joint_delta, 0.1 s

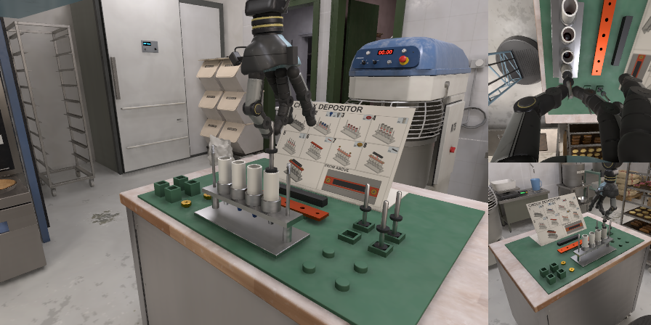R joints -11 39 -3 133 8 4 11, 530 60 1170, 7 -1 -100, 98 -19 7, 4, tips 0 -14 175, 30 97 176, 0 13 177, -30 99 175. Torso joints 895. Camera -15 -260 1277, 78 56 -28, 58 -82 -2

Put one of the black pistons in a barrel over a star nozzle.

R506527507495500477499496t500514494i500500500m500479490r500500500
